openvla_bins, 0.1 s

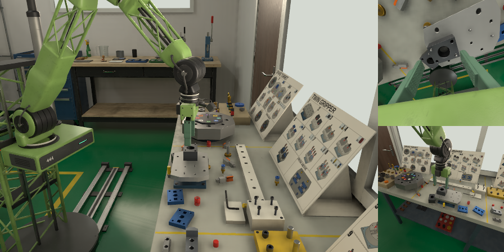R 2 45 1035, 0 93 35, -16 35 -92, 80. Camera 535, 0 -94 -35

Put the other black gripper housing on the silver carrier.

125 126 132 127 151 137 195
